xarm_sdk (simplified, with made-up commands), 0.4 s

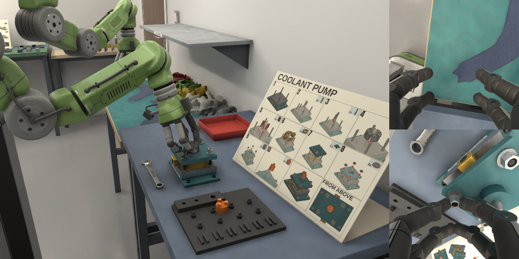R 464 -109 98, 33 -20 -92, 50 86 0, 7, tips 18 -10 146, 18 13 146, -18 5 143, -18 -5 143. L 296 561 170, 0 0 -100, 92 39 0, 55, tips 19 35 146, 18 -36 146, -18 -35 147, -18 35 146. Base. Camera 369 -899 481, 13 92 -38, 99 -14 -1
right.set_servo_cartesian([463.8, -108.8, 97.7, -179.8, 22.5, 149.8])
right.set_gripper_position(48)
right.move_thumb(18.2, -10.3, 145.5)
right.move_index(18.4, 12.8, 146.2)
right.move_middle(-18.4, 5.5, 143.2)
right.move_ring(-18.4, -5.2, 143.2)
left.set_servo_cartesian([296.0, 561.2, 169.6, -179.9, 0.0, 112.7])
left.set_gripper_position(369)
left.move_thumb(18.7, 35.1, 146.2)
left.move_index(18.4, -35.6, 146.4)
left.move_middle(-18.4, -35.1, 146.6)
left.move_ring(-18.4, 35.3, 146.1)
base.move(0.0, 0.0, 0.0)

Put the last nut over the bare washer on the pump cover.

right.set_servo_cartesian([451.1, -116.6, 97.2, -179.3, 22.3, 94.7])
right.set_gripper_position(0)
right.move_thumb(18.4, 4.5, 138.1)
right.move_index(17.9, -12.0, 133.7)
right.move_middle(-18.4, -10.5, 134.2)
right.move_ring(-18.4, 10.8, 134.2)
left.set_servo_cartesian([295.8, 560.8, 169.9, -180.0, 0.0, 112.7])
left.move_thumb(18.7, 34.9, 146.2)
left.move_index(18.4, -36.2, 146.3)
left.move_middle(-18.4, -34.9, 146.6)
left.move_ring(-18.4, 35.4, 146.2)
base.move(0.1, -0.1, 0.0)
